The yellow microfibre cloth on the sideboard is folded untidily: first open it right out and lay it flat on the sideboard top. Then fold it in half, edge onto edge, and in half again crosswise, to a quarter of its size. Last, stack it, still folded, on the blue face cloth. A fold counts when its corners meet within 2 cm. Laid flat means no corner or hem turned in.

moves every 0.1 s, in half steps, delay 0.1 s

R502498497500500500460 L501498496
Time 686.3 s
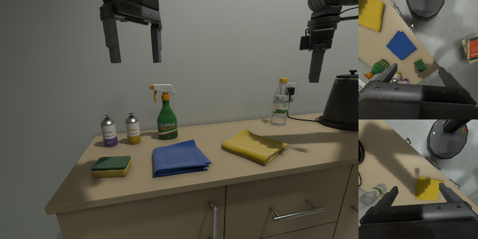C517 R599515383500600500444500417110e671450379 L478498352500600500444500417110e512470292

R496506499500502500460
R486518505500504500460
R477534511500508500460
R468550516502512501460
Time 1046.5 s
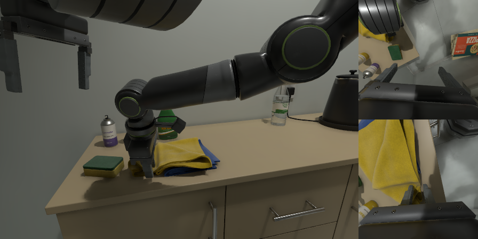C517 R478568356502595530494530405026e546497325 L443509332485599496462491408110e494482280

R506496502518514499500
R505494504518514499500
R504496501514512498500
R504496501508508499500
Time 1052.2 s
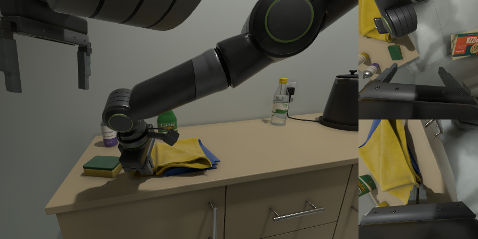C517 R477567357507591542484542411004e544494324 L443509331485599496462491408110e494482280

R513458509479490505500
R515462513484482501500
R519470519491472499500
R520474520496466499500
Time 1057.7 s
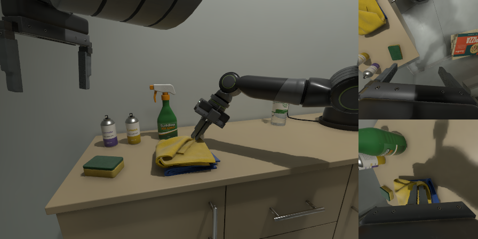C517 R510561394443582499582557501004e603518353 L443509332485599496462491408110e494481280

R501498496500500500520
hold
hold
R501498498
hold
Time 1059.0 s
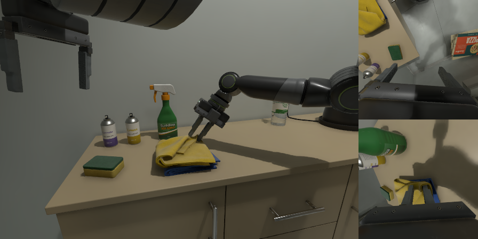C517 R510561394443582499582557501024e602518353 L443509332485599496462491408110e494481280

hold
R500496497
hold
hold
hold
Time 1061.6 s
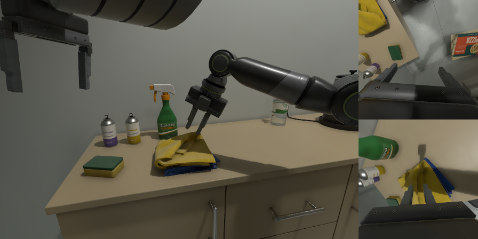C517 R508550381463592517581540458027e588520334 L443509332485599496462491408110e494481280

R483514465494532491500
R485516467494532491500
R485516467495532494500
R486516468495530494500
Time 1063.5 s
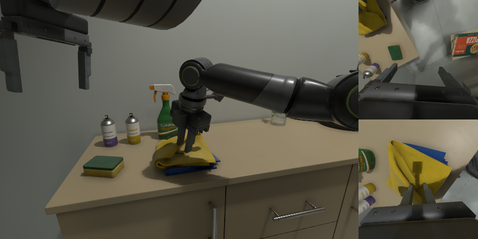C517 R501558368483596522557528423027e575517322 L443509332485599496462491408110e494481280

R502498501496514499500
R502500504494524498500
R502500504491530499500
R501498506491534499500
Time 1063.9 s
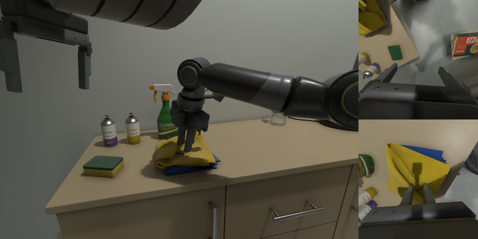C517 R501558369487597521547524415027e573516325 L443509332485599496462491408110e494481280

R502498507491534496500
R502498507490534497500
R504500505491536499500
R502498504491536499500
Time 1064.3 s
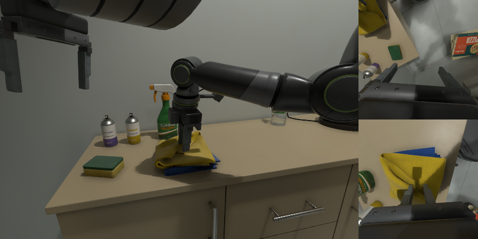C517 R501558371493599516523517404027e570514330 L443509332485599496462491408110e494481280

R502498504490534497500
R501498506490534497500
R502500504491534499500
R500502503491534499500
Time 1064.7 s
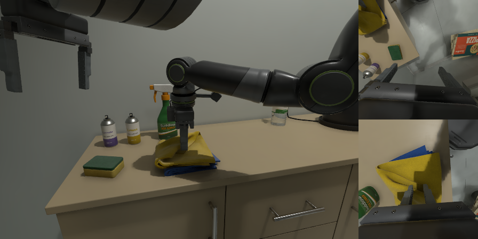C517 R501558372499600510496509401027e568512336 L443509332485599496462491408110e494482280

R502506501491534499500
R500512503492534501500
R502518501493532502500
R501516498493524502497
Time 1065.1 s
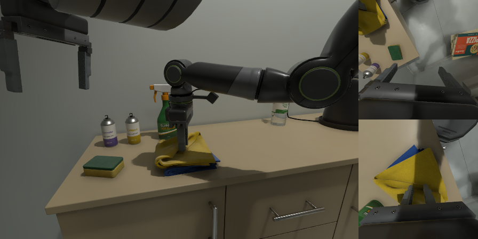C517 R501561373501600503470503405027e567510339 L443509332485599496462491408110e494482280

R501510498496516502500
hold
R503502500500502500496
hold
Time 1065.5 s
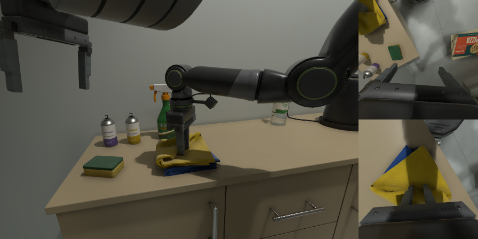C517 R501563373500600500461500408023e567510340 L443509332485599496462491408110e494482280

R501498498500500500503
R501498498
hold
hold
R501488498498500499500
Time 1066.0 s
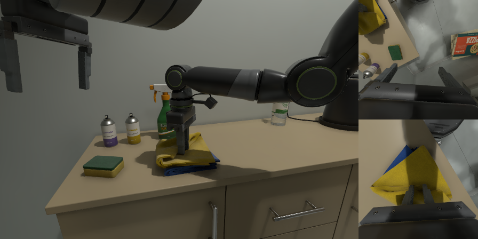C517 R501563373500600500460500408025e567510340 L443509332485599496462491408110e494482280

R501478498498500496500
R501474498
R501476498500500497500
hold
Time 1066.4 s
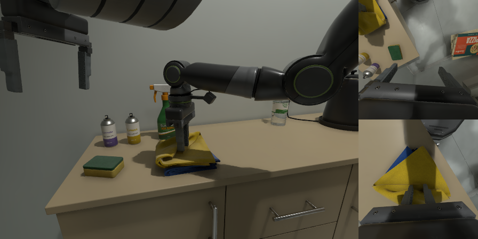C517 R501559373502600499460500408026e566509341 L443509332485599496462491408110e494482280

R502494497
hold
hold
R511506495498500496500
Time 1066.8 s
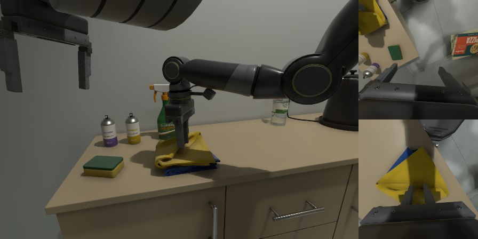C517 R501558373503600499460500408026e566509341 L443509332485599496462491408110e494482280

R516512492496500492500
R513516492
R505516496
R498512499
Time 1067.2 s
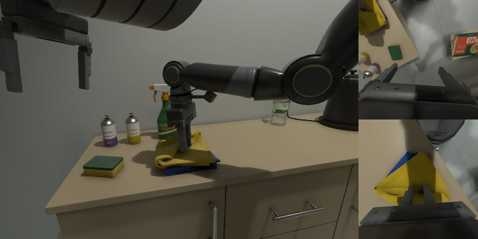C517 R503561372506600497460500408026e566509341 L443509332485599496462491408110e494482280

R493506502
R492504504
R494506501
R498502499
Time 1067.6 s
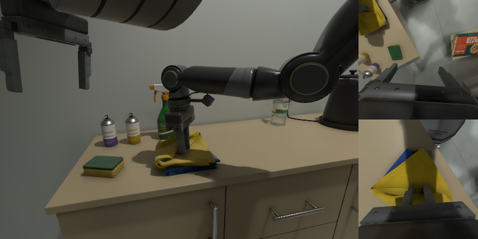C517 R501563373506600497460500408026e564508342 L443509332485599496462491408110e494482280

hold
hold
hold
R501498498500500500497
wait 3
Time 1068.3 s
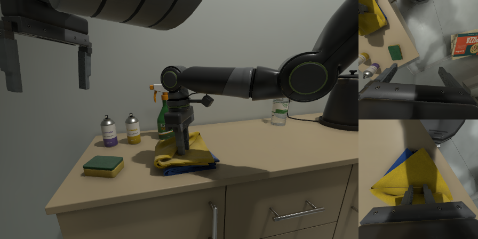C517 R501563373506600497460500408023e564508342 L443509332485599496462491408110e494482280

R501498498500498500497
hold
R501500498500500500497
hold
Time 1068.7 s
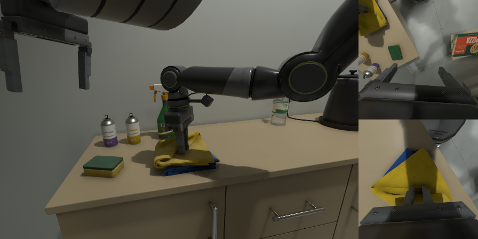C517 R501563373507600497461500408017e564508342 L443509332485599496462491408110e494482280

R501498498502500501497
hold
R502498497500500500497
hold
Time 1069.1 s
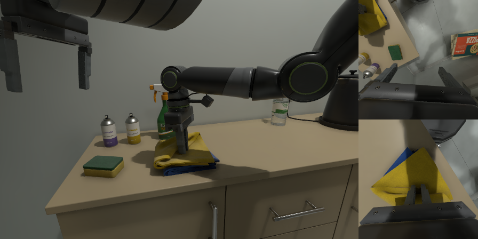C517 R501563373506600498461500408011e564508342 L443509332485599496462491408110e494482280

R501498498500500500497
hold
R503498500500500500497
hold
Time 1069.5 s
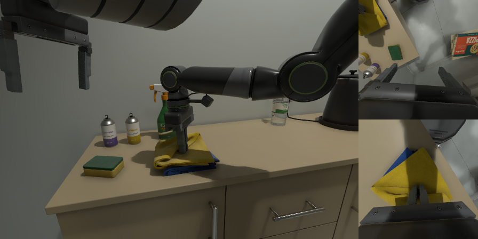C517 R501563373506600498461500408003e564508342 L443509332485599496462491408110e494482280

hold
hold
hold
R502500497500500500507
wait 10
R504482498505498504500
